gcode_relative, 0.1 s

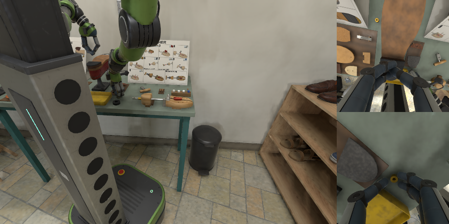R 275 175 823, 0 0 -100, -25 -97 0, 19, tips 0 -18 145, 12 18 146, -12 17 146. L 310 367 1027, 0 0 -100, 54 -84 0, 0, tips 0 0 142, 12 0 145, -12 -2 145. Base. Camera -292 -503 1265, 72 42 -56, 52 -86 2

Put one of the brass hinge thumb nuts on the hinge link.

T1 G91 G1 X0.3 Y0.1 Z-1.1 A0.0 B0.0 C0.0 S20.3
T1 M100 (index) 0.0 -1.0 0.1
T2 G91 G1 X0.0 Y0.0 Z0.0 A0.0 B0.0 C0.0 S0.6
